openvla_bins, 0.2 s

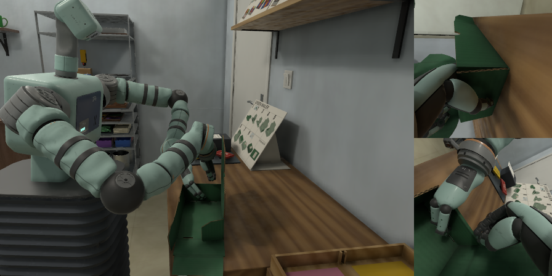R 14 136 945, 25 93 26, 0 -27 96, 0, tips 10 40 101, 18 43 103, 3 50 105. L -19 200 977, 64 75 19, -8 -18 98, 6, tips 11 -32 104, 17 -49 104, 4 -52 105. Camera 1276, 2 -96 -27

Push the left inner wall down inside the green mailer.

127 128 123 129 128 132 113 128 124 128 127 131 127 128 130 127 128 128 128 128 128 128 0 128 128 128 128 128 128 128 128 128
